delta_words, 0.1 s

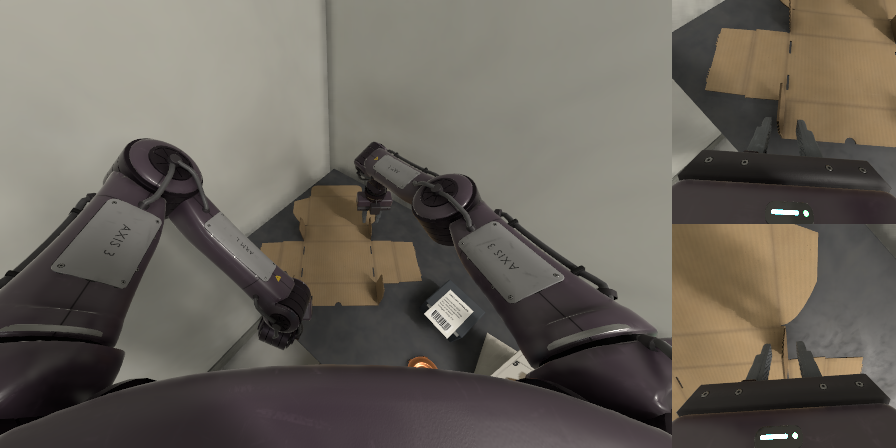R 126 645 509, 1 100 0, 100 -1 1, 35. L -117 656 227, -1 81 59, 100 1 1, 35. Base. Head 0 53. Camera 711, 0 80 60, 100 0 0

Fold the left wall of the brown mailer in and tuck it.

R right 2 near 2 tipaway 0 L left 1 up 3 tipaway 0
